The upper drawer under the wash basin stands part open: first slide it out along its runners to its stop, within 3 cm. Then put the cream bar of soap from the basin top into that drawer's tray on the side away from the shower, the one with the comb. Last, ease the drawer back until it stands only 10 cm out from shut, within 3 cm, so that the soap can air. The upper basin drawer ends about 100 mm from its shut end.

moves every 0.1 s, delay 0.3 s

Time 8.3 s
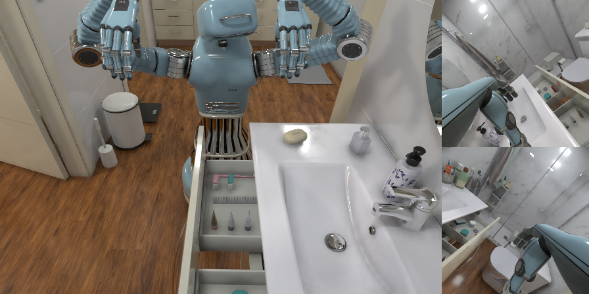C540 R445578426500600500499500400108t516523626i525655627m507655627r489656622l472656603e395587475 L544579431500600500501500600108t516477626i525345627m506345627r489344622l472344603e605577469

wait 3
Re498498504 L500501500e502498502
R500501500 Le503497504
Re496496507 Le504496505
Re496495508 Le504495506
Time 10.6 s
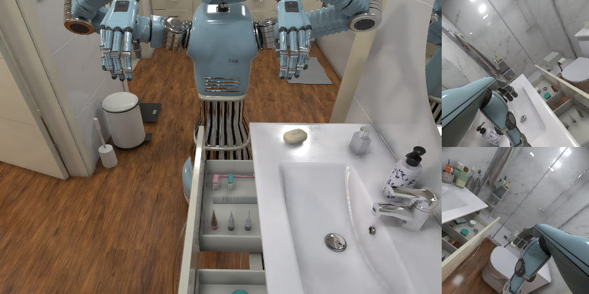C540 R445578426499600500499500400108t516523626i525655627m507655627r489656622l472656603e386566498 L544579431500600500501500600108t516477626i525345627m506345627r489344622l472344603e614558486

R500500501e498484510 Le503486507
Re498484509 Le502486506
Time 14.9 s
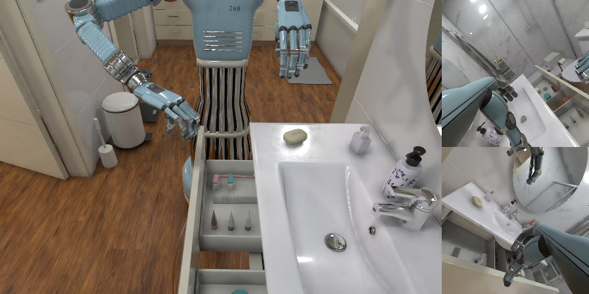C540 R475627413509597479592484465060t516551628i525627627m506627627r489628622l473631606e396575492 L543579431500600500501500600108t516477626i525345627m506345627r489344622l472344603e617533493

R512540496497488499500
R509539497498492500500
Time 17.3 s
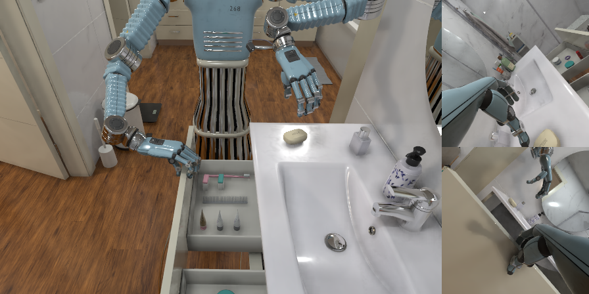C540 R470662410520596479598480500021t516571627i525608627m507609627r489610623l472613606e420596482 L560615434518598506469500595085t516463627i525362627m506362627r489361622l472358607e612556483

R486499500 L507515507501496497500e497508498
R490499500 L504510506501498498500
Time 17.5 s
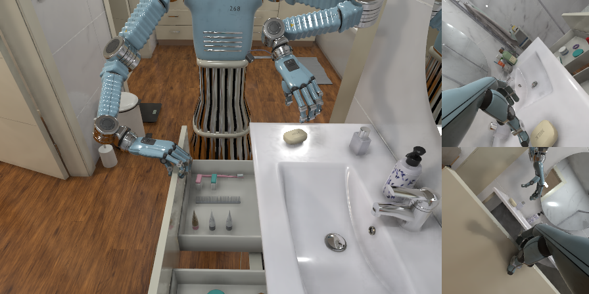C540 R464662410520596479598479500020t516571627i525607627m507608627r489610623l472613606e419595482 L562622436521597508464500593082t516461627i525364627m506363627r489361622l472358607e611560483

R494500500 L502504502500499499500
L501501501
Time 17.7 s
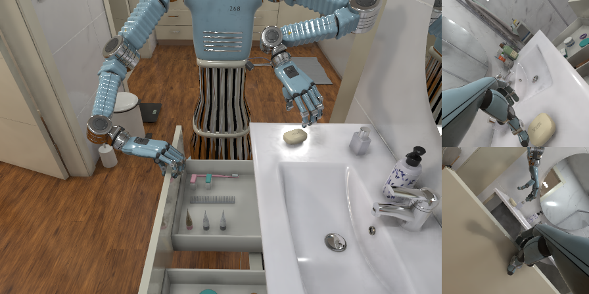C540 R461662410520596479598479499020t516571627i525607627m507608627r489610623l472613606e419594481 L564626438523597510460500592081t516460627i525362627m506362627r489361622l472358607e610562482

Rt502516495i498489497m499492498
Rt502515495m499493498
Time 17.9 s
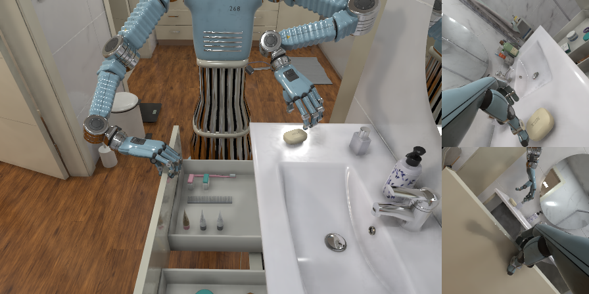C540 R459662410520596479598480499020t516571627i525607627m507608627r489610623l472613606e419594481 L565628438524597511459500591081t516460627i525362627m506362627r489361622l472358607e610563482

Rt502514495i499490498 L500501500
L500506500
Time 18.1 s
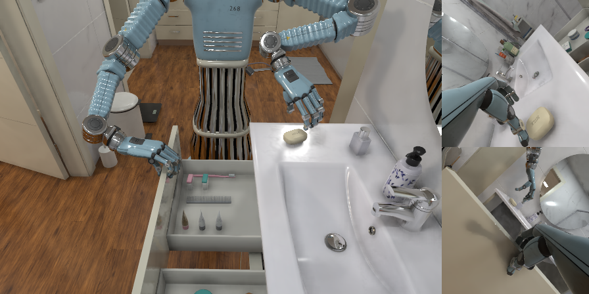C540 R459662410520596479598480499021t516571628i525607627m507608627r489610623l472613606e419594481 L565628438524597511459500591081t516460627i525362627m506362627r489361622l472358607e610563482

Rt502515495 L500514501
R499499500 L500522501
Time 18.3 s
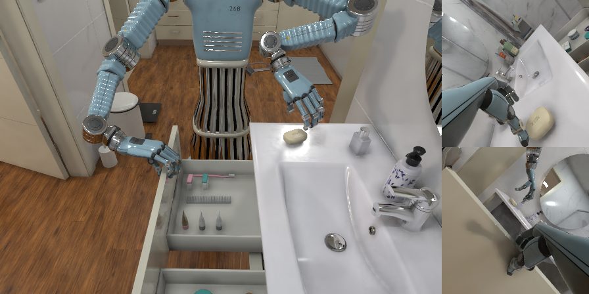C540 R459662410520596479598480499021t516570628i525607627m506608627r489610623l472613606e419594481 L565628439524597511459500591081t516460627i525362627m506362627r489361622l472358607e610563482

L500527500
L500526501
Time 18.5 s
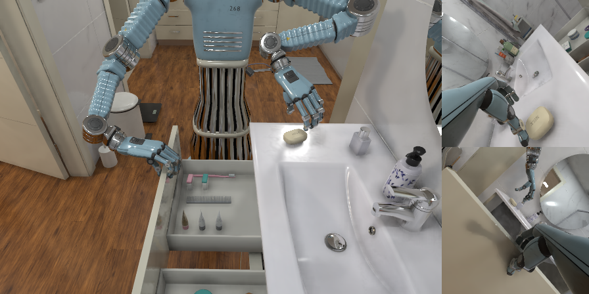C540 R459662410520596479598480500021t516570627i525607627m506608627r489610623l472613606e419594481 L565630438524597511458500591081t516460627i525362627m506362627r489361622l472358607e610565483

L501521501e497509500
L501516501
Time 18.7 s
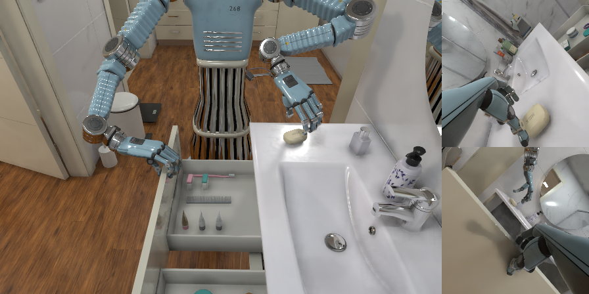C540 R459662410520596479598480500021t516570627i525607627m506608627r489610623l472613606e419594481 L565636439524597511458500591081t516460627i525362627m506362627r489361622l472358607e609569483

L500510500
L499505500
